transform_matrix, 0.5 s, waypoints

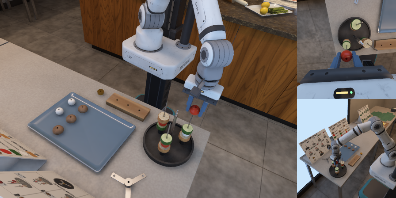R 420 436 206, 0 0 -100, 11 -99 0, 35. Base. Camera 931 534 708, -63 -35 -70, -57 82 10
matrix: 0.994 0.108 0.002 0.420 0.108 -0.994 0.000 0.436 0.002 0.000 -1.000 0.206; gripper: 0.035
base: 0.000 0.000 0.000

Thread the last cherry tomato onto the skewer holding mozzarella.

matrix: 0.994 0.107 0.003 0.419 0.107 -0.994 0.001 0.437 0.003 0.000 -1.000 0.197; gripper: 0.032
